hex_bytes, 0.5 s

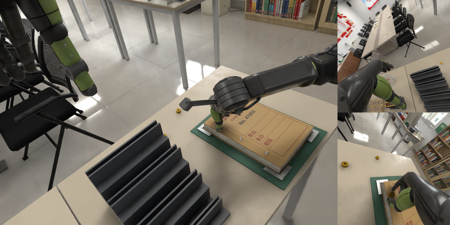R 67 521 505, 0 100 0, -2 0 100, 11, tips 17 29 124, 15 66 125, 7 43 68, -10 40 59, -21 40 54. L -151 117 218, 0 100 0, 84 0 -54, 96, tips 15 12 123, 21 -106 124, 4 -106 125, -13 -107 122, -28 -104 102. Camera 567, -11 66 74, 99 16 0

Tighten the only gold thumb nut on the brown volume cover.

7F17F08067F77F42CAE0C8008008008008008008018098168017FD80E80C800819800800800800800800000800800800800800800800800800800800800800800800
